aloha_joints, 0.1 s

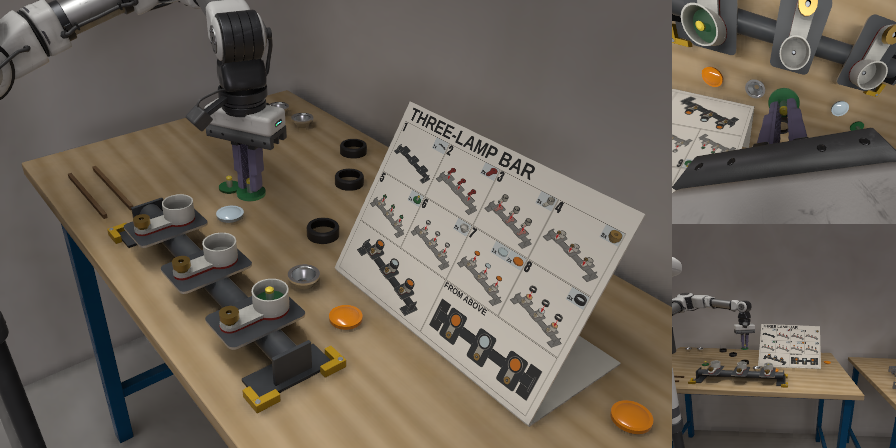R joints -2 106 88 108 74 86 47, 517 -380 180, 0 0 -100, -45 89 0, 11. Torso joints 683. Base. Camera 61 -1224 711, 50 68 -54, 80 -59 -1
[-0.031, 1.854, 1.539, 1.891, 1.289, 1.509, 0.814, 0.10, 0.683, 0.000, 0.000, 0.000]

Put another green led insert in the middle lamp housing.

[-0.030, 1.854, 1.539, 1.890, 1.289, 1.509, 0.814, 0.00, 0.683, -0.007, 0.019, 0.002]
